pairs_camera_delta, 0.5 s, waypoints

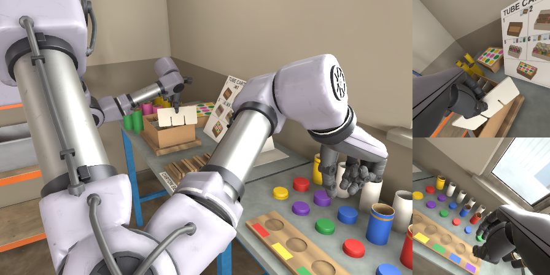R 230 86 533, 4 91 41, 89 -22 40, 21, tips 15 29 124, 22 65 125, 5 65 125, -11 40 66, -27 37 60. L -122 -117 1294, 4 89 45, 2 45 -89, 0, tips 15 -41 124, 21 -55 125, 5 -54 125, -12 -43 56, -28 -40 51. Base. Camera 1374, -4 -92 -40

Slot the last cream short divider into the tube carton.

R: position x=+0 y=+0 z=+0 grip=-1 thumb thumb_x=+0 thumb_y=+0 thumb_z=+0 index index_x=+0 index_y=+0 index_z=-1 middle middle_x=+0 middle_y=+0 middle_z=+0 ring ring_x=+0 ring_y=+0 ring_z=+0 little little_x=+0 little_y=+1 little_z=-1 | L: position x=-35 y=-23 z=+60 rotation rx=+0.2 ry=-22.2 rz=-10.4 thumb thumb_x=+2 thumb_y=-14 thumb_z=-5 index index_x=+0 index_y=+7 index_z=-2 middle middle_x=+0 middle_y=+7 middle_z=-4 ring ring_x=+0 ring_y=+1 ring_z=+0 little little_x=+0 little_y=+1 little_z=+0 | base forward=+0 left=+0 turn_left=+0.0
